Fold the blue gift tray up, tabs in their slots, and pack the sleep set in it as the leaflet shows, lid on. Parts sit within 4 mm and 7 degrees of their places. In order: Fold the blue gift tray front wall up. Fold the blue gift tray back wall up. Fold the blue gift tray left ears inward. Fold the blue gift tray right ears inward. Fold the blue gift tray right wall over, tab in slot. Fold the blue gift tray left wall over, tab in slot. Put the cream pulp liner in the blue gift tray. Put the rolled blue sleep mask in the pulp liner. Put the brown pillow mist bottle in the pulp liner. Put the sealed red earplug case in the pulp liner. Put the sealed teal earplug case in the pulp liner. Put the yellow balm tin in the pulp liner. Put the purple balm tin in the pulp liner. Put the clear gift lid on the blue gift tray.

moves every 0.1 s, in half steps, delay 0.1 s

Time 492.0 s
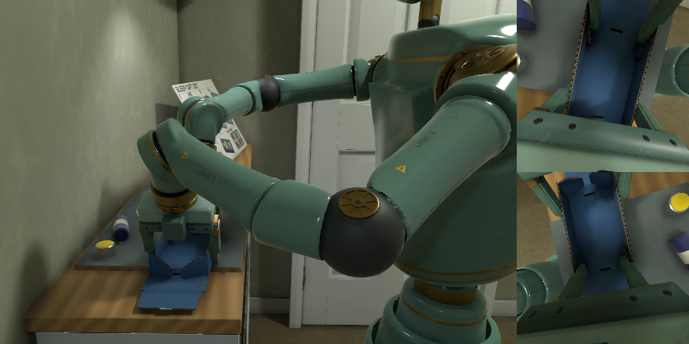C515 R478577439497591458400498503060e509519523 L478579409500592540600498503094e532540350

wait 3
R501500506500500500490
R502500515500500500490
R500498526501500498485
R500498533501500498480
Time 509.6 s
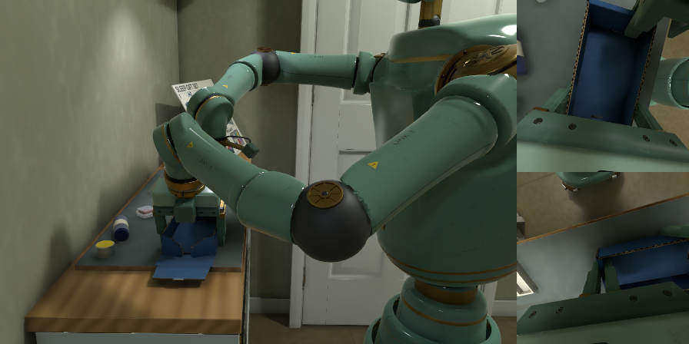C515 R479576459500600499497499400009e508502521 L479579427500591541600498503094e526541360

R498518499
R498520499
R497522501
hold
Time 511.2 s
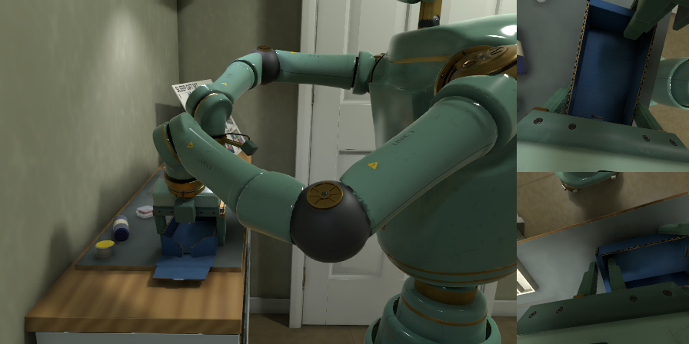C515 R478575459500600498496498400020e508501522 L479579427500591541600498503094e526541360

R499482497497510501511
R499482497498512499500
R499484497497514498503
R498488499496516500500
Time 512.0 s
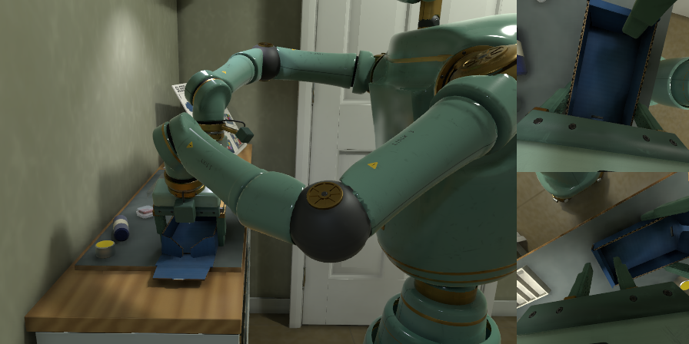C515 R478568459500600493475493403046e508499524 L479579427500591541600498503094e526541360

R496496495497522498509
R496496495495524497500
R497498493494524498510
R496498495494526498500
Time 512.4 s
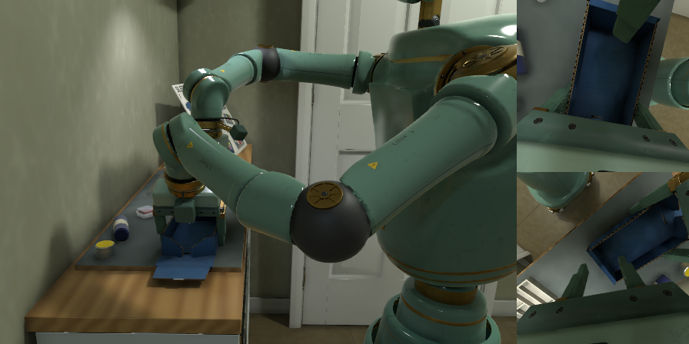C515 R477568459500599489459490410065e509500525 L479579427500591541600498503094e526541360

R496496495495528497509
R496496495493530496500
R497496493493530496509
R497498493493530496500
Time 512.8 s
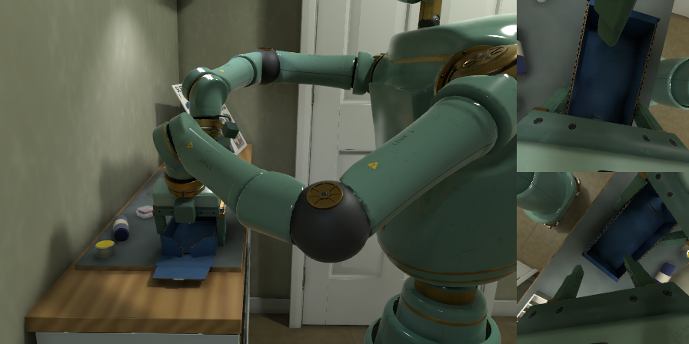C515 R477567458499599485439487421083e509502527 L479579427500591541600498503094e526541360

R495498492493530496507
R495498492493530496500
R497498493494530494505
R497498493494528494500
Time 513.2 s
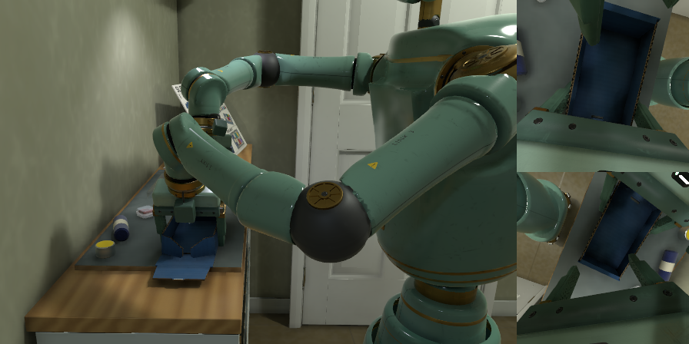C515 R477567457499598480422486438095e509504528 L479579427500591541600498503094e526541360

R496500495494528494505
R498502496494528494500
R498502496493528493504
R499500494493528493500
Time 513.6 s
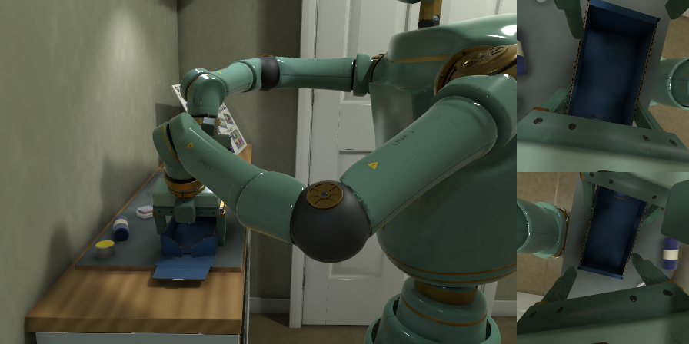C515 R477567456499597476410488458104e509506529 L479579427500591541600498503094e526541360

R499502494493530493503
R499504494493528493500
R499504494493526493500
R496504495493524493500
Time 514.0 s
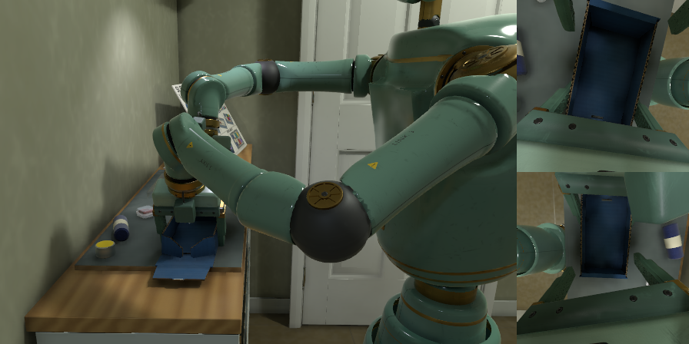C515 R478568454498596471403492479107e509509531 L479579427500591541600498503094e526541360

R496506495493520493503
R499508494494516494500
R499508497495514497500
R499510497495512497500
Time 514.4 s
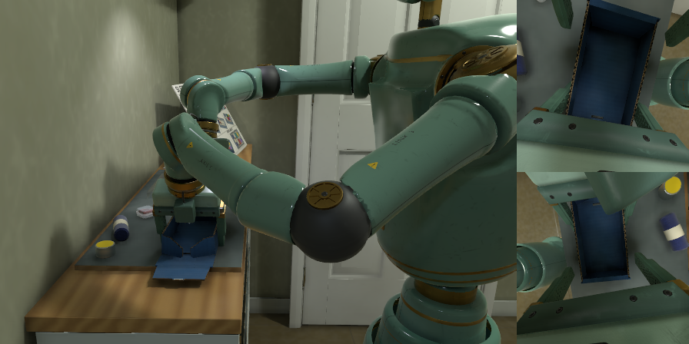C515 R478569453498594466400496494110e510512532 L479579427500591541600498503094e526541360

R499514497495510497500
R499516497495508497500
R499518497497506498500
R499520497498504499500
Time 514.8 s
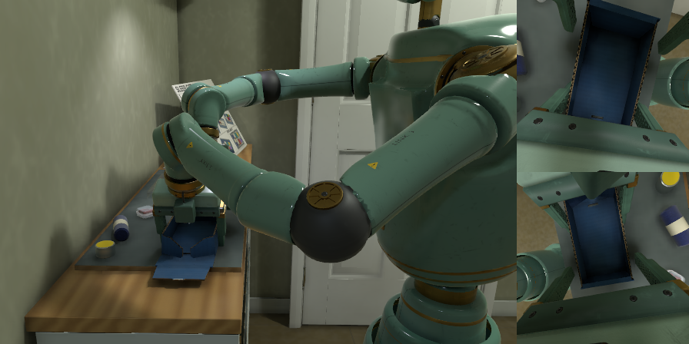C515 R478573453498593463400498502110e510515533 L479579427500591541600498503094e526541360

R499522497498502499500
R502522497
R502522497
R500520496
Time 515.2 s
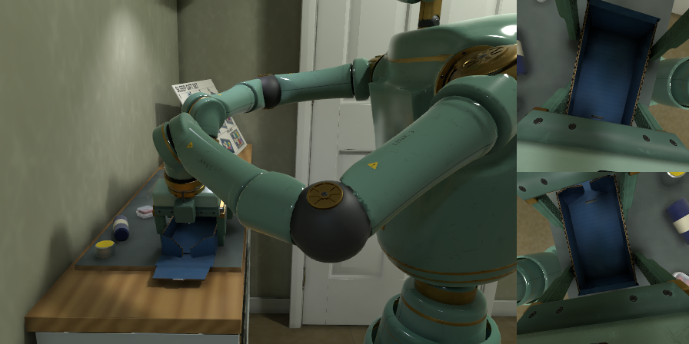C515 R478577452498593462400499503110e511518533 L479579427500591541600498503094e526541360

R499518497
R500512500
R500504500
hold
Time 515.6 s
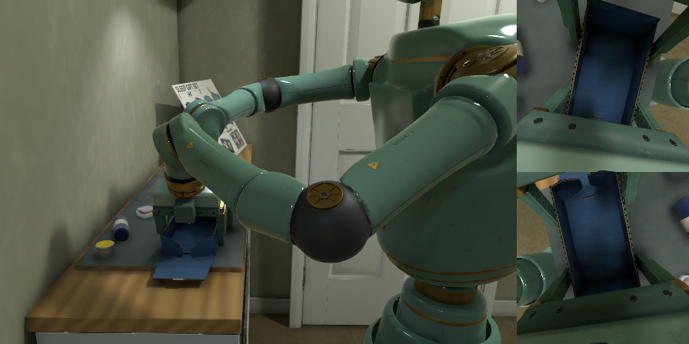C515 R478581451498593462400499503110e511520532 L479579427500591541600498503094e526541360

hold
R500498500500500500494
hold
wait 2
R498500499500500500494
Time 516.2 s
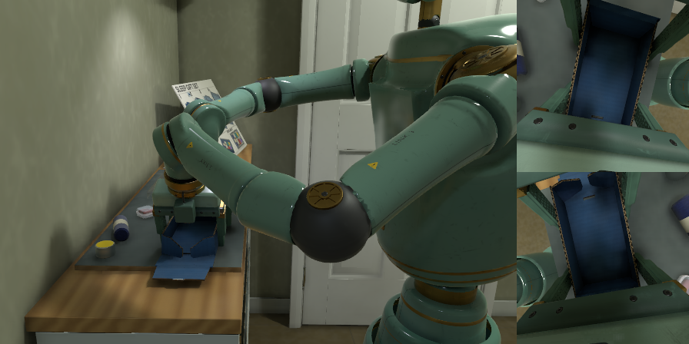C515 R478580451498593462400499503104e511520532 L479579427500591541600498503094e526541360

hold
R500500500500500500494
hold
R500500500500500500494
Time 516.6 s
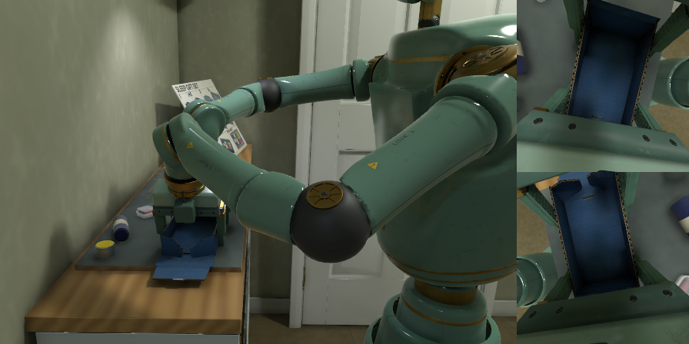C515 R478580451498593462400499503095e511520532 L479579427500591541600498503094e526541360

hold
R502502501
R502504501
R502508501
R502510501
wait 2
L501502498500500500514
L500496496500502500515
L500490488
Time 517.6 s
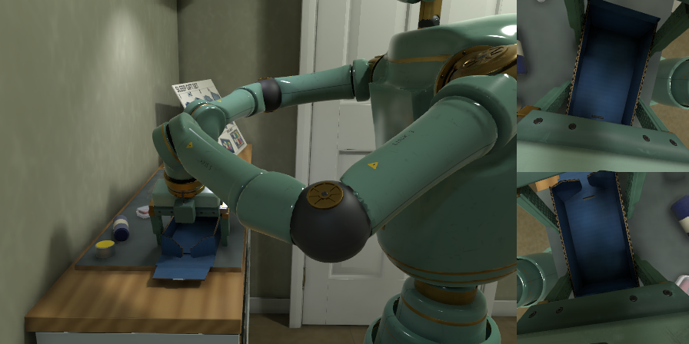C515 R478581451498592462400499503095e511520532 L479579427501591541600498503109e526541360

L498484480502500501500
L498486466507500500500
L499490450510500499500
L501492439509500501500
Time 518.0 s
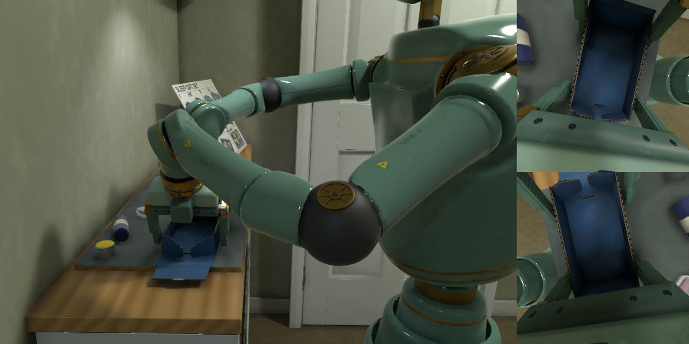C515 R478581451498592462400499503095e511520532 L479577421501590544600498502109e528540356

L501492439507500500492
L500496451506500499500
L501502465503500499474
L498500480
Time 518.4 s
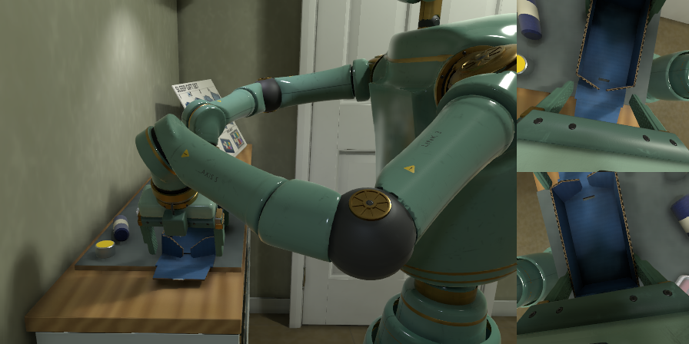C515 R478581451498592462400499503095e511521532 L479576409501588548600498502087e534539348

L497498489498500499479
L498498499
L501498506500500500492
L500498507
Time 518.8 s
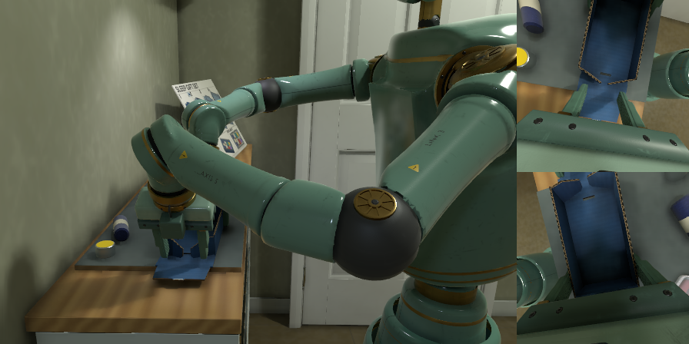C515 R478581451498592462400499503095e511520532 L479576407501588548600498502046e534539347

L499498509500500500496
L500500512
L500500512500500500497
L499498513
